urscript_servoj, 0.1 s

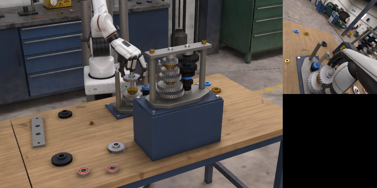R joints -1 -13 127 24 59 -93, 466 130 979, 0 0 -100, 55 83 0, 75, tips 22 18 177, 34 113 178, 9 114 178, -15 61 80, -31 59 72. Torso joints 425. Base. Camera 2159 -73 1676, -90 13 -43, 16 99 -2
servoj([-0.0170, -0.2303, 2.2135, 0.4214, 1.0319, -1.6226])
rq_move(116)
set_thumb([0.022, 0.018, 0.177])
set_index([0.034, 0.113, 0.178])
set_middle([0.009, 0.114, 0.178])
set_ring([-0.015, 0.061, 0.080])
set_little([-0.031, 0.059, 0.072])
set_torso([0.425])
set_base([0.000, 0.000, 0.0000])

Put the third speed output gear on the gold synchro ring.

servoj([-0.0153, -0.2260, 2.2217, 0.4320, 1.0208, -1.6325])
rq_move(144)
set_thumb([0.024, 0.052, 0.171])
set_index([0.032, 0.094, 0.175])
set_middle([0.009, 0.100, 0.175])
set_little([-0.030, 0.059, 0.072])
set_base([0.000, 0.000, -0.0001])
